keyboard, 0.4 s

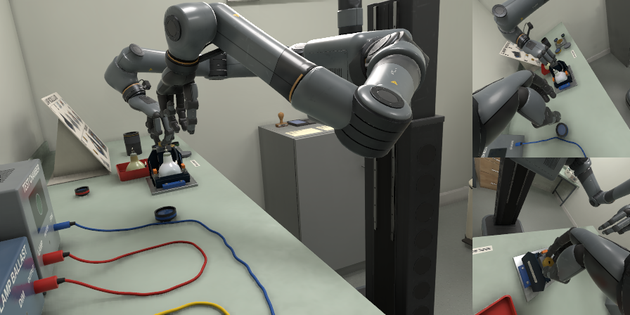R -233 203 1004, 0 100 0, 84 0 -54, 17, tips 17 29 123, 25 64 124, 6 61 124, -13 40 66. L -124 129 775, 0 100 0, 57 0 -82, 31, tips 16 -23 124, 26 -70 125, 6 -71 125, -13 -41 66. Base. Camera 322, -3 26 96, 99 10 0

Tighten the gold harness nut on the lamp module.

R> f1 e46 x16 thumb 1 8 -4 index -1 -5 -2 middle 0 -4 -1 ring 0 0 -3
